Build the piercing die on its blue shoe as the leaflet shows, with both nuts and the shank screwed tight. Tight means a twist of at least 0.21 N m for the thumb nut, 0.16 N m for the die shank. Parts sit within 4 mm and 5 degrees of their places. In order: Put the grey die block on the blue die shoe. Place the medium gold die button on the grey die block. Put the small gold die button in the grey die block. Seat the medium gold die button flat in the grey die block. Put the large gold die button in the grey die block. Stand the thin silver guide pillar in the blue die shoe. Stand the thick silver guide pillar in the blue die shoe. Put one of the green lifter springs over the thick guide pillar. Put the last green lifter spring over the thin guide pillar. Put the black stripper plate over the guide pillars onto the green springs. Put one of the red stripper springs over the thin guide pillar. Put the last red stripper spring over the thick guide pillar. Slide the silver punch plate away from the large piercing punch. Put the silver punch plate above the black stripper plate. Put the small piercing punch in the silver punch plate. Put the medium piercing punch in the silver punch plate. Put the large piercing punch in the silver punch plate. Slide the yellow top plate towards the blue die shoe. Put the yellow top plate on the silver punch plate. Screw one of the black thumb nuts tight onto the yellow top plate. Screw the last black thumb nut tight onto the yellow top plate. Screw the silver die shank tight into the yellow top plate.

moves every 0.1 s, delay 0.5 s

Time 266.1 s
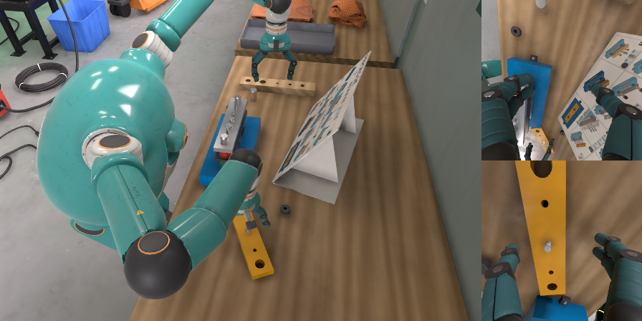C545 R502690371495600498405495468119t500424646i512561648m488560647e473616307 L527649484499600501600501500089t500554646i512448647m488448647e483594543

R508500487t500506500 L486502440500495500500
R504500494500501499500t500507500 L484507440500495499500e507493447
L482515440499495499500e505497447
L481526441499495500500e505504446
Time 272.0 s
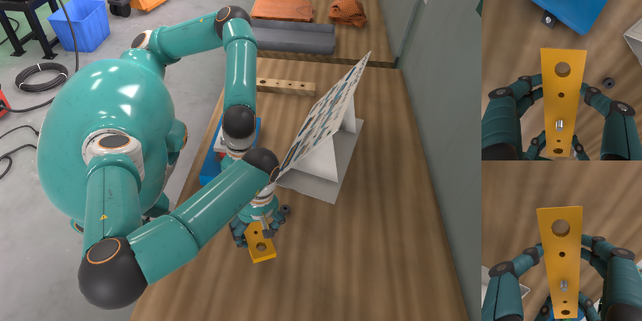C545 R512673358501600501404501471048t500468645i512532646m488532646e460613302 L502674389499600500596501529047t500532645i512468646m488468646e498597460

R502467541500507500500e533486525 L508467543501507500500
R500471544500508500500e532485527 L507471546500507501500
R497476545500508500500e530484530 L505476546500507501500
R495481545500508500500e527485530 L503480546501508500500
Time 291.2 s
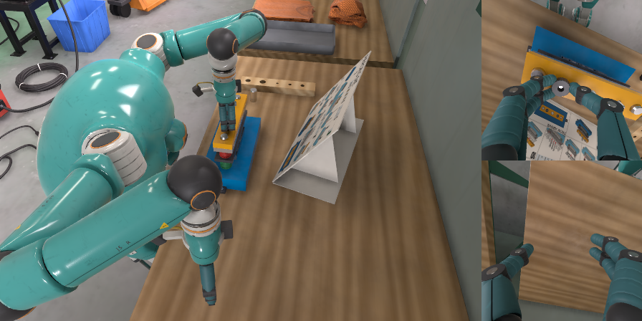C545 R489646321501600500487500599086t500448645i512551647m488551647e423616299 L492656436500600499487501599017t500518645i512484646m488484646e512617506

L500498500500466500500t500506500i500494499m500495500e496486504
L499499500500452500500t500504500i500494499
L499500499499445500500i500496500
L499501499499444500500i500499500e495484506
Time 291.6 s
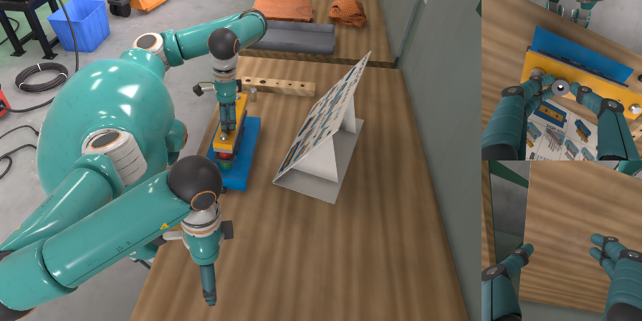C545 R489646321501600500487500599086t500448645i512551647m488551647e423616299 L492655436499600500486499599022t500520645i512481647m488481646e512616506

L500500500499444500500m500499500
L500499500499444501500e492482504
L500500499499444501500
L500500499500444500500
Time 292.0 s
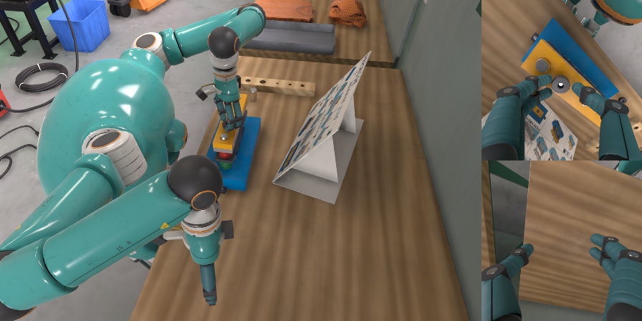C545 R489646321501600500487500599086t500448645i512551647m488551647e423616299 L492655436499600500434499575032t500525645i512475646m488477646e510610507

L500499499500444500500e491480502
L500500499499444500500
L500500500499444500500
L500500500499444500500e490482500
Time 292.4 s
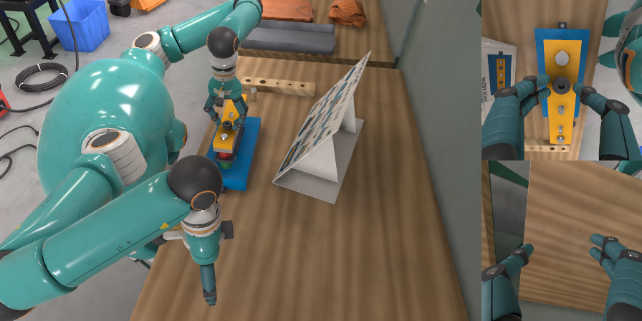C545 R489646321501600500487500599086t500448645i512551647m488551647e423616299 L492655436499600499400499501033t500525645i512475646m488476646e507603509

L501499500500444500500
L501500500500444500500
L501500500499444500500e489483498
L501500500499444500500
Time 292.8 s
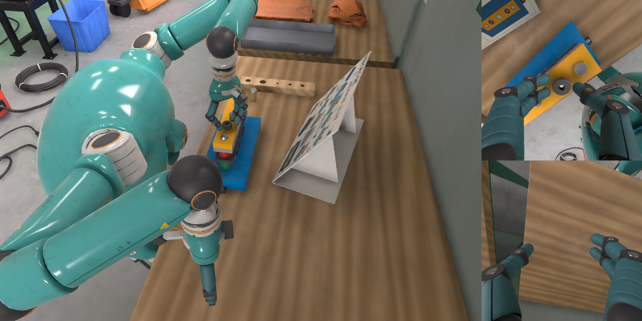C545 R489646321501600500487500599086t500448645i512551647m488551647e423616299 L492655436500600499433499426033t500525645i512475646m488475646e503596510

L500500500500444500500
L500500500500444500500e488482496
L500500500499444500500
L501499501499444500500
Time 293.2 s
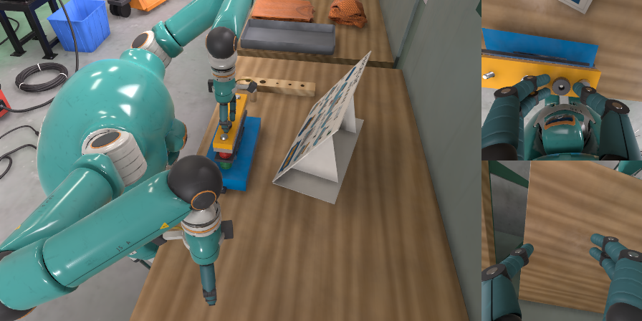C545 R489646321501600500487500599086t500448645i512551647m488551647e423616299 L493655436501600500511499401033t500525645i512475646m488475646e498588510

L501500501499444500500e494493498
L500500501500444500500e500500500
L500501501500444500500
L500501501499444500500e498498499
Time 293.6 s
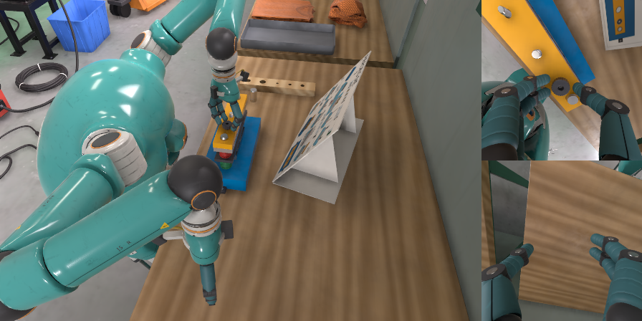C545 R489646321501600500487500599086t500448645i512551647m488551647e423616299 L493655436501600500581499442033t500525645i512475646m488475646e493580508

L499500500499444500500
L499501500499447500500
L500500500500467500500
L500500500500488500500
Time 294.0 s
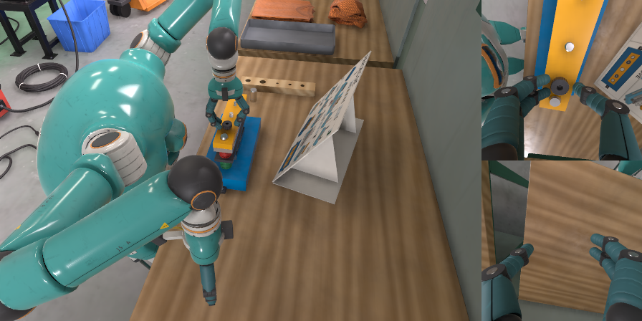C545 R489646321501600500487500599086t500448645i512551647m488551647e423616299 L493655436500600501598499522033t500525645i512475646m488475646e491578507

hold
hold
L500502500500503501500t500497500i500504500m500504500
L499503500500506501500t500493500i500507500m500507500
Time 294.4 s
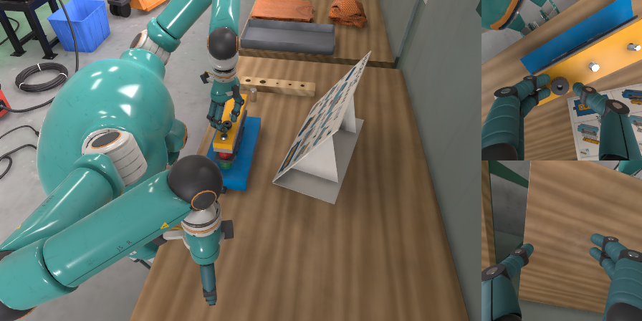C545 R489646321501600500487500599086t500448645i512551647m488551647e423616299 L493655436500600501554499584033t500525645i512475646m488475646e489575507

L500502500499512501500t500493499i500506499m500506499
L500500500499520500500t500499500i500502500m500502500
L500500500500535500500i500504500
L500500500501548500500t500494499i500505499m500505499
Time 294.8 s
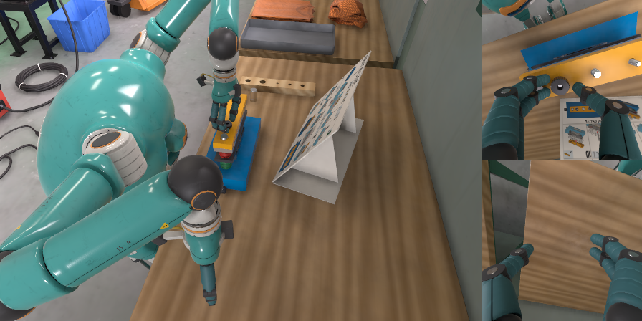C545 R489646321501600500487500599086t500448645i512551647m488551647e423616299 L493655436500600501551499586033t500525645i512475646m488475646e489575507

L500501499501554500500t500481493i500514495m500515495
L500501499500555500500t500470485i500522490m500524490
L500500499500556500500t500470483i500523489m500524489
L500500499501556500500t500470483i500523490m500525489e510514500
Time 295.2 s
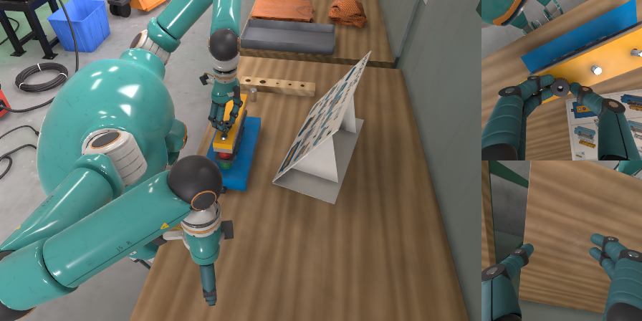C545 R489646321501600500487500599086t500448645i512551647m488551647e423616299 L492656436499600500565501576023t500520645i512480646m488480646e491577508

L499500499501555500500t500470484
L499500500500555500500t500471484
L498500500500556500500
L498500500501556500500
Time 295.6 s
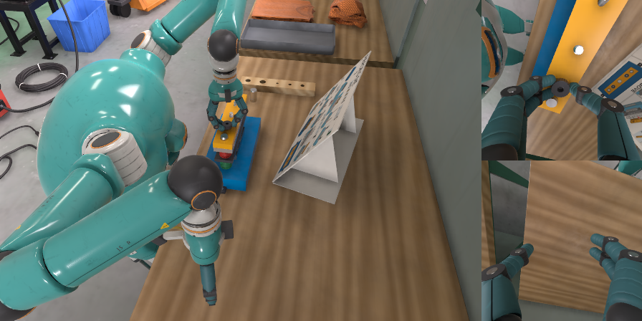C545 R489646321501600500487500599086t500448645i512551647m488551647e423616299 L493656436499600501600501499018t500518644i512484645m488482646e498587509

L498500500501556500500e507513499
L498500501500555500500
L498500501500555500500
L499500501501556500500
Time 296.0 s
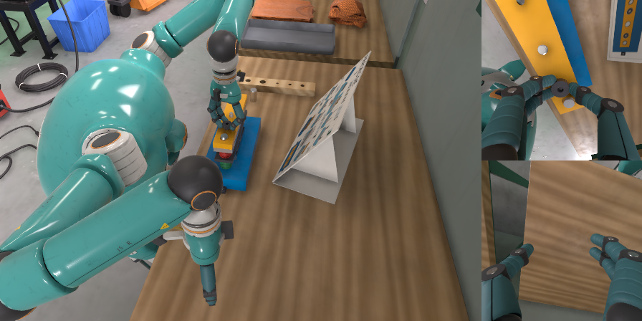C545 R489646321501600500487500599086t500448645i512551647m488551647e423616299 L493656436500600501574501433017t500517644i512484645m488482646e501592509

L499500502501556500500e506514499
L499500502500556500500
L499500502500555500500
L499500502500555500500
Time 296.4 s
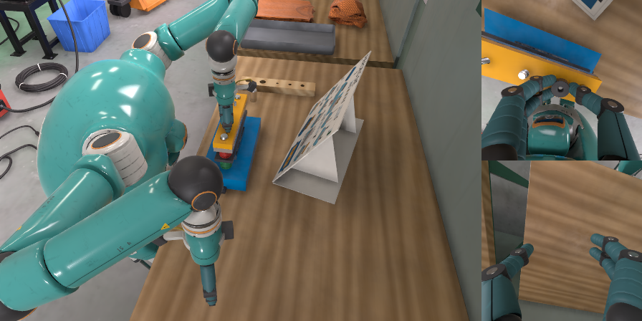C545 R489646321501600500487500599086t500448645i512551647m488551647e423616299 L492656435501600500490500401017t500517644i512484645m488483646e506600508

L500500502501556499500
L500500502501556499500e504513497
L501500502501556500500e501504501
L501500502500556500500e500502503
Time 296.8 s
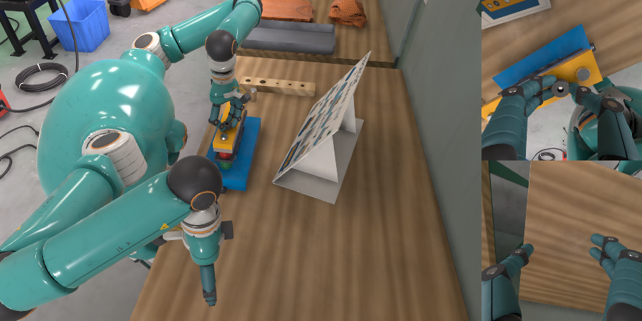C545 R489646321501600500487500599086t500448645i512551647m488551647e423616299 L492656435501600499419500441017t500517644i512484645m488483646e509608508

L501500502500555500500e499499502
L501500502501555500500e499498500
L502500501501556500500
L502500501500552500500
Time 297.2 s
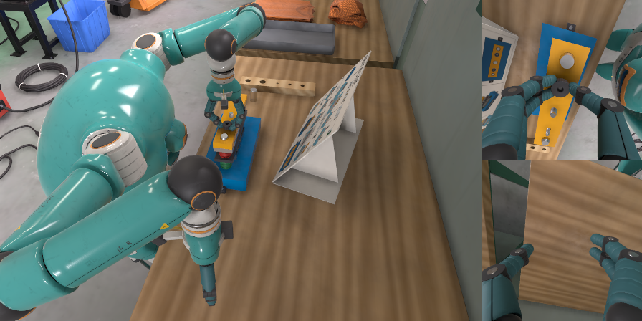C545 R489646321501600500487500599086t500448645i512551647m488551647e423616299 L492656436501600499402501520017t500517644i512484645m488482646e510613507

L501500501500532500500
L501500500
L501499500500502500500
hold
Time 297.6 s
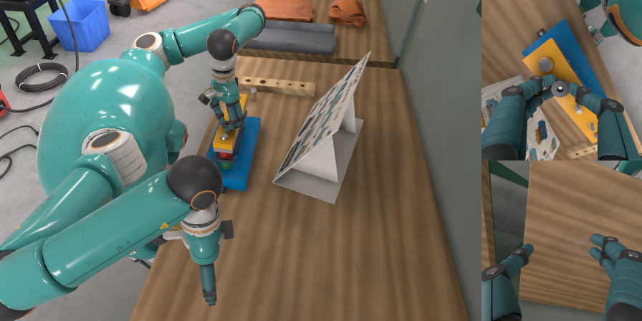C545 R489646321501600500487500599086t500448645i512551647m488551647e423616299 L492656436499600499440501580017t500517644i512484645m488482646e510613508

hold
L501497500501499499500t500477489i500517493m500520492
L501496500t500492497i500506498m500507498
L501496500t500501500i500499500m500499500
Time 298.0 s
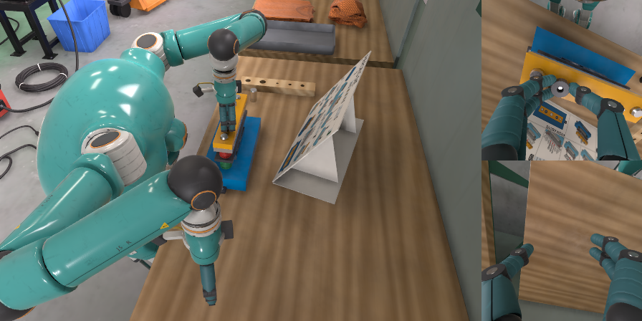C545 R489646321501600500487500599086t500448645i512551647m488551647e423616299 L492656436499600499486501599017t500517644i512484645m488482646e512617506

L501496500501498500500t500502500i500498500m500498500
L501496500501492500500t500503500i500497500m500497500e498491499
L501496499500482500500t500503500i500497500m500497500e497488502
L500497499500466500500i500498499
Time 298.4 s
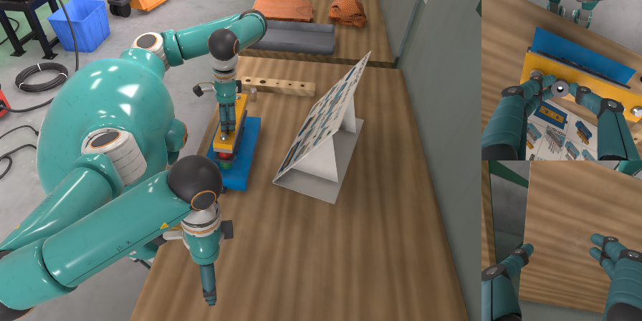C545 R489646321501600500487500599086t500448645i512551647m488551647e423616299 L492656436499600499486500599017t500517644i512484646m488482646e512617506

L499499500500452500500
L499500500500445500500t500502500i500497500m500498500
L500500499500444500500t500502501e493482504
L500500499500444500500t500503501i500497501m500498500
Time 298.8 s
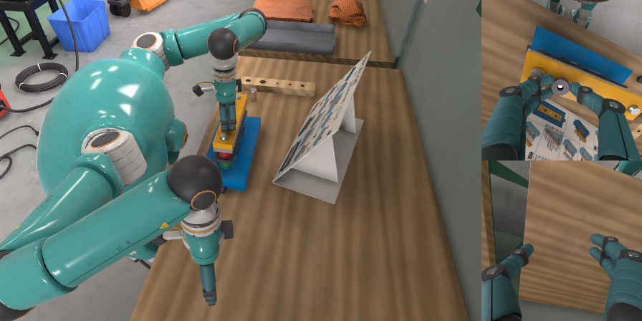C545 R489646321501600500487500599086t500448645i512551647m488551647e423616299 L492655436499600500482499598023t500520645i512480646m488480647e511615506

L499500500499444500500
L500500500499444500500e492483504
L500500499499444500500
L500500499499443500500
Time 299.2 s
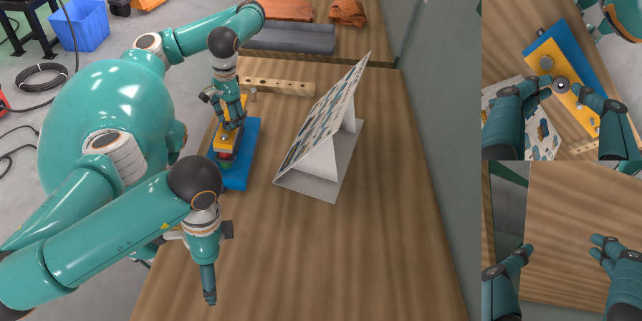C545 R489646321501600500487500599086t500448645i512551647m488551647e423616299 L492654436499600500426499567028t500523645i512478646m488477647e510610507

L500500500500443500500e491482502
L501500500500444500500
L501500499499444500500
L501500500499444500500e490483501
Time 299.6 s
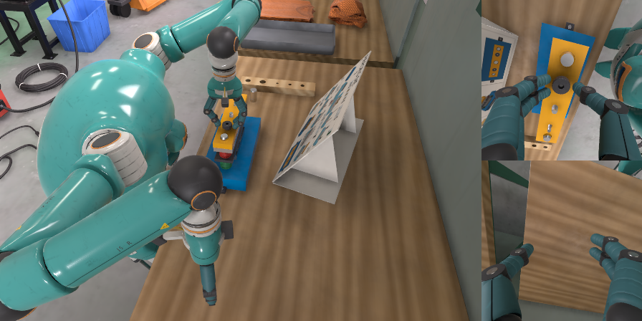C545 R489646321501600500487500599086t500448645i512551647m488551647e423616299 L492654436499600500402499480033t500525646i512476646m488475647e505600509

L501499500499444500500
L500499500500444500500e488481499
L500500500500444500500
L501500500499444500500
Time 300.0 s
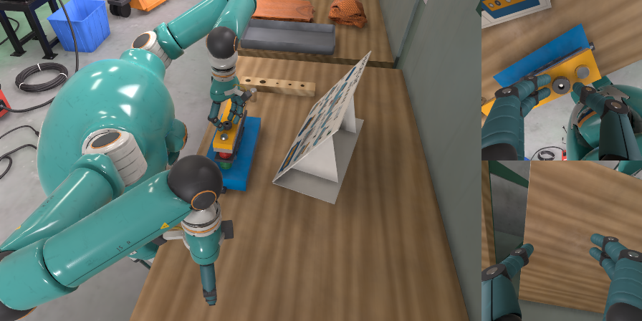C545 R489646321501600500487500599086t500448645i512551647m488551647e423616299 L492655435500600500450500413033t500525646i512476646m488475647e502593510

L501500500499444500500e487482498
L500500501500444500500
L500499501500444500500
L500500501499444500500e493492498
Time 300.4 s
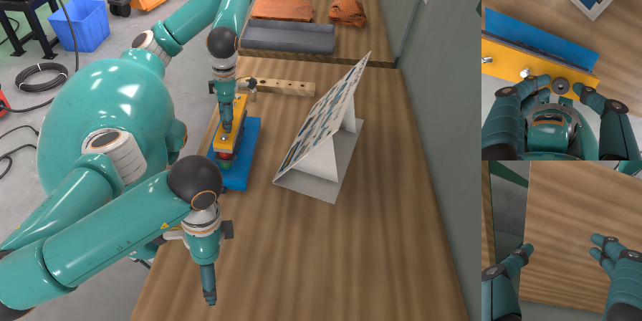C545 R489646321501600500487500599086t500448645i512551647m488551647e423616299 L492655435500600500532500405033t500525646i512476646m488475647e497585509

L500500500499444500500e500500500
L500501501500444500500e500499499
L500501501500444500500e499499499
L500501500499444500500
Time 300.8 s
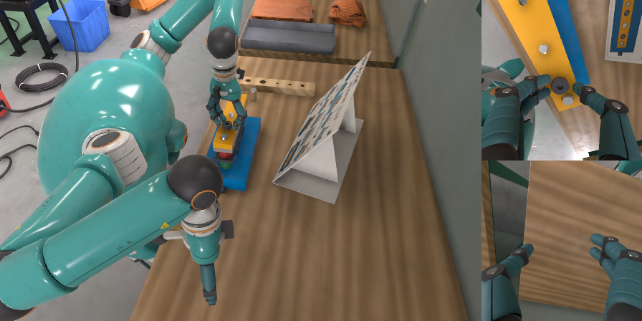C545 R489646321501600500487500599086t500448645i512551647m488551647e423616299 L493655436501600500587499451033t500525646i512476646m488475647e493580508

L500501500499447500500
L500500500500467500500
L500500500500488500500
hold
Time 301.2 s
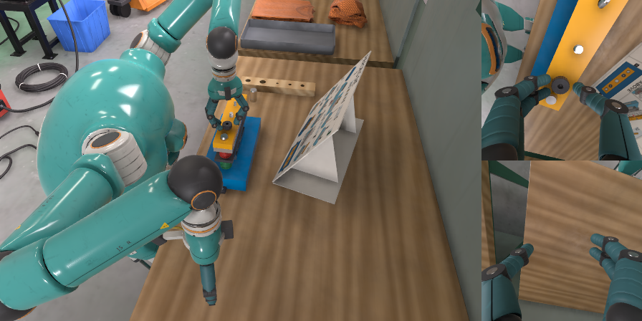C545 R489646321501600500487500599086t500448645i512551647m488551647e423616299 L493655436501600501591499542033t500525646i512476646m488475647e491577508

hold
L499502500500503500500t500496500i500504500m500505500
L499504500500506501500t500495500i500505500
L499503500500512501500t500495500m500505500
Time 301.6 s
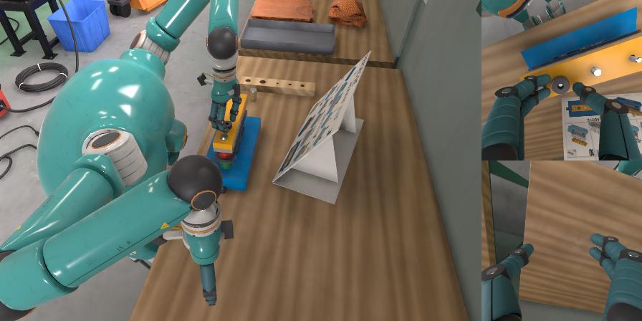C545 R489646321501600500487500599086t500448645i512551647m488551647e423616299 L493655436500600501550499587033t500525646i512476646m488475647e488574506

L500501500500520501500t500495500i500505500m500505500
L500500500500535501500t500495500i500505500m500505500
L500500500500548500500t500499500i500502500m500502500
L500500499500554500500t500488495i500508497m500509497
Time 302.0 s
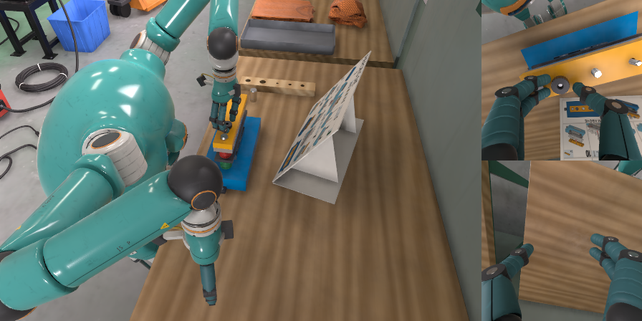C545 R489646321501600500487500599086t500448645i512551647m488551647e423616299 L492656436500600501552499585030t500524646i512477646m488477647e489575507

L500500499501555500500t500476488i500516493m500517492e512515501
L500500499501556500500t500472486i500519492m500521491
L499500499500556500500t500474487m500520492
L499499499500555500500t500472486i500519492m500521491e510515501
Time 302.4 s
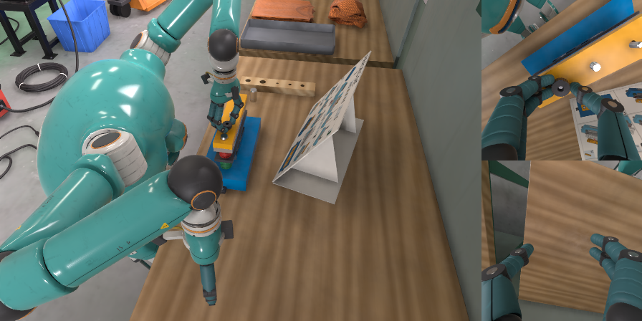C545 R489646321501600500487500599086t500448645i512551647m488551647e423616299 L492656436499600501576500565022t500520646i512482647m488481647e491578508

L499499499500555500500
L498499499501556500500
L498499500501556500500e509515499
L498499500500556500500
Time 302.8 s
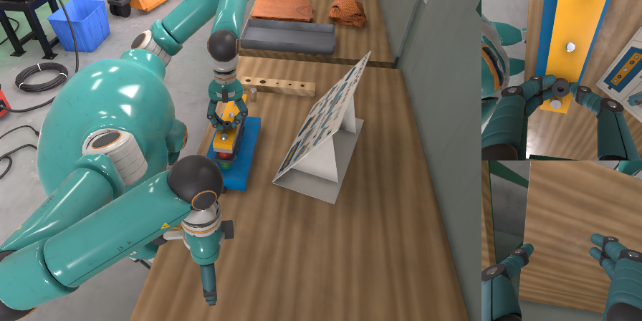C545 R489646321501600500487500599086t500448645i512551647m488551647e423616299 L493656436500600501598501479018t500518645i512484646m488483646e499587509

L498499500500556500500
L498499501500555500500e507515500
L498499501501555500500
L498499501501556500500
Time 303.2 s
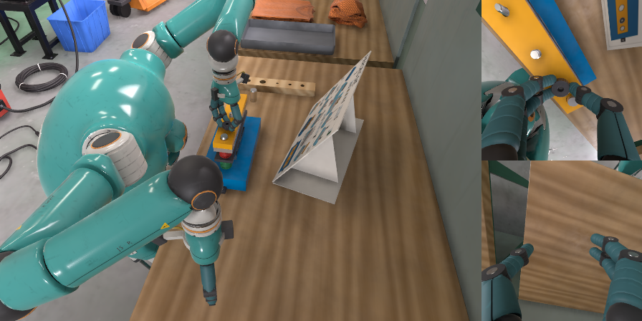C545 R489646321501600500487500599086t500448645i512551647m488551647e423616299 L493656436500600501559501419017t500518645i512484646m488483646e502593509

L499499501500556500500e506515500
L499499502500556500500t500474487
L499499502501555499500
L499499502501555500500
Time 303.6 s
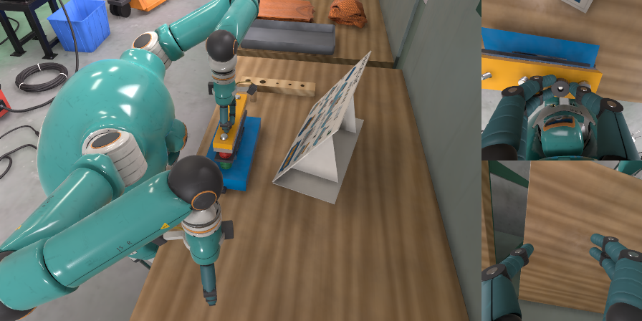C545 R489646321501600500487500599086t500448645i512551647m488551647e423616299 L492656435501600500480500402017t500518645i512484646m488483646e505600509

L500499502501556500500e505515498
L500499502500556500500e503511499
L500499502500555500500e500502500
L501499501501556500500e499497500
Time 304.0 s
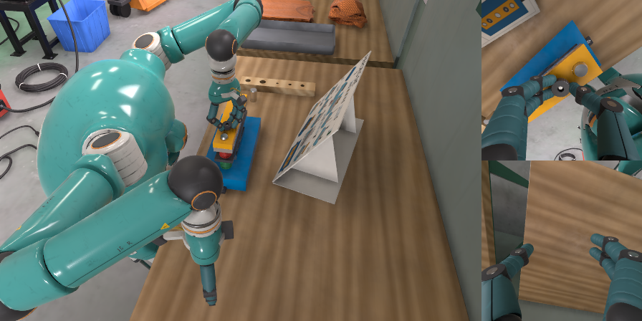C545 R489646321501600500487500599086t500448645i512551647m488551647e423616299 L492656436501600499409500458017t500518645i512484646m488483646e509609508

L501499501501556499500e499496502
L501499501500555499500
L501499501500552500500e503510499
L501499500501533500500
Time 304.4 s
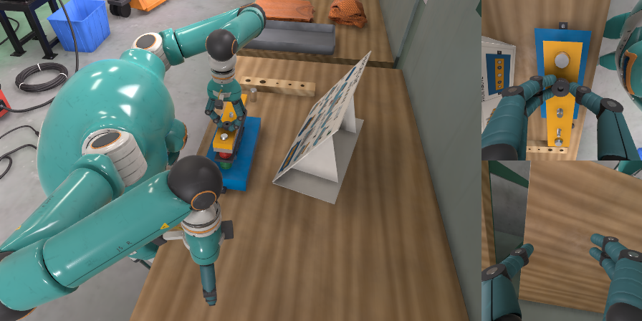C545 R489646321501600500487500599086t500448645i512551647m488551647e423616299 L492656436500600499404500529017t500518645i512484646m488483646e511613507

hold
L500499500500502500500
hold
hold
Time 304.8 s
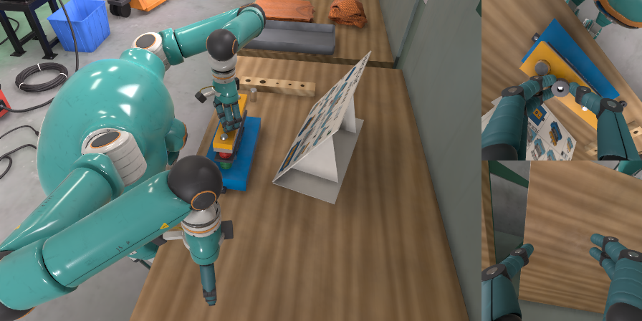C545 R489646321501600500487500599086t500448645i512551647m488551647e423616299 L492656436499600499466501594017t500518645i512484646m488483646e511615507

hold
hold
L501498500
hold
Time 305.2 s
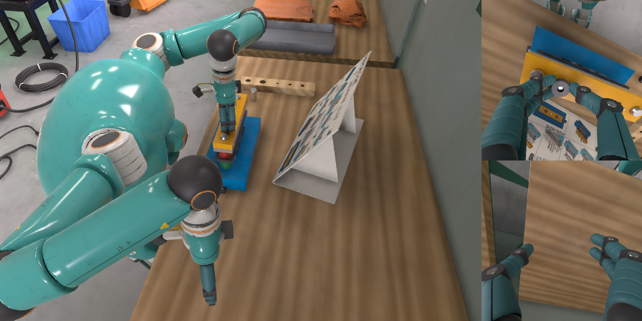C545 R489646321501600500487500599086t500448645i512551647m488551647e423616299 L492656436499600499486500599017t500518645i512484646m488483646e511616506

hold
L501496500t500486495i500509497m500511496
L501494500t500499500i500501500m500501500
Lt500502500i500499500m500499500
L501495500500498500500t500502499i500498499m500498499
L500496500501492500500t500503499i500497499m500496499
L500498500501483500500t500505500i500495500m500494500
L500499500500467500500i500494500
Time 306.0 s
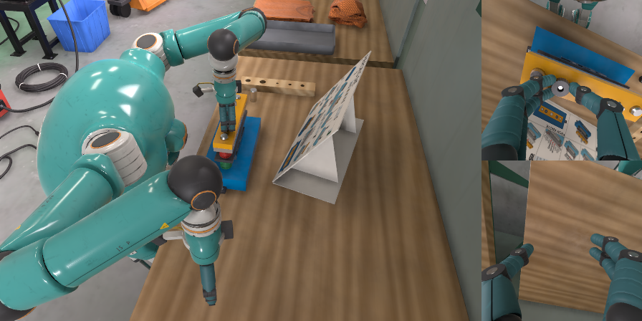C545 R489646321501600500487500599086t500448645i512551647m488551647e423616299 L492656436499600500486500599018t500518645i512483646m488482647e511615506

L499500500499452500500i500496501e494483506
L499500500500445500500
L499500500500444500500
L499500499499444500500
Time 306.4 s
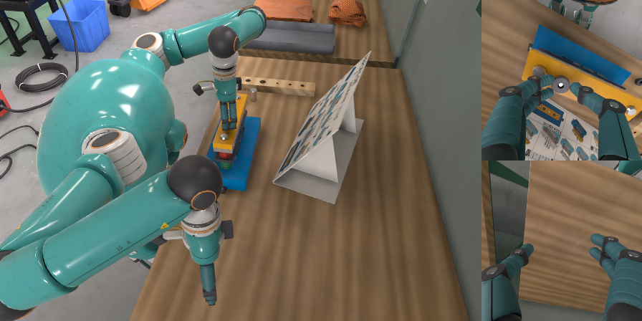C545 R489646321501600500487500599086t500448645i512551647m488551647e423616299 L492654436499600500473499596026t500523645i512480646m488478646e511613506

L500500499499444500500e492482503
L500500499499444500500
L500499499499444500500
L501499500500444500500e492483502
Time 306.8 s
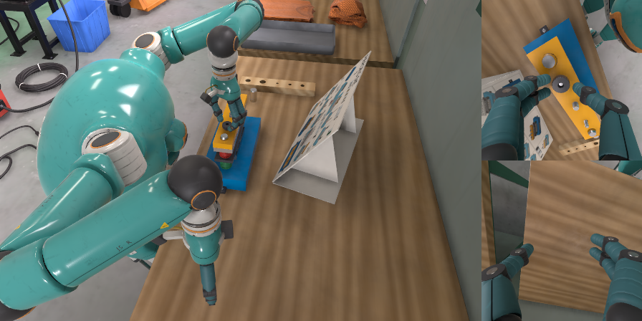C545 R489646321501600500487500599086t500448645i512551647m488551647e423616299 L492654436499600500413499550033t500525645i512476647m488475647e508607508

L501500500500444500500
L500500499499444500500e489480501
L500500500499444500500
L501499500499444500500
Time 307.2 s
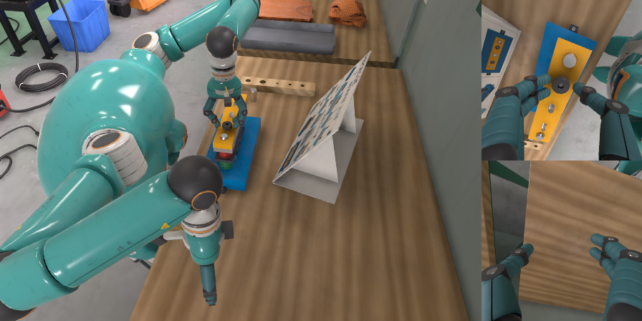C545 R489646321501600500487500599086t500448645i512551647m488551647e423616299 L492654436500600499405500469033t500525645i512476647m488475647e505600509

L501500500499444500500
L501500500500443500500e488481498
L500500500500443500500
L500500500499444500500
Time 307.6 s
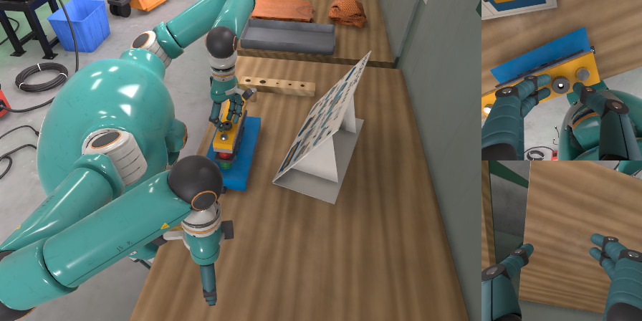C545 R489646321501600500487500599086t500448645i512551647m488551647e423616299 L492654436501600499460500408033t500525645i512476647m488475647e501591510

L501500500499444500500e487483498
L501500501500444500500
L500499501500444500500e493491498
L500500500499444500500e498498500
